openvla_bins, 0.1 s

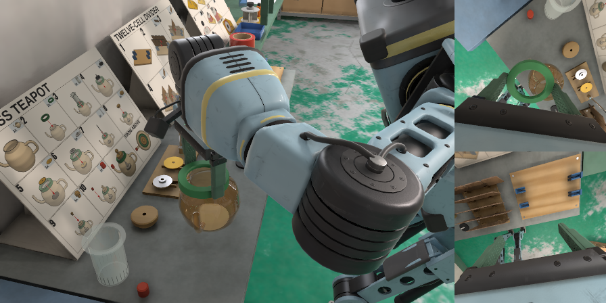R 118 -407 1153, 0 81 58, 23 -57 79, 110. L -42 41 677, 0 82 57, -52 -49 70, 89. Base. Camera 1409, 0 -82 -58

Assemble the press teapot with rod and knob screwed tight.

128 128 128 128 128 128 255 128 123 143 130 130 131 185 128 128 128
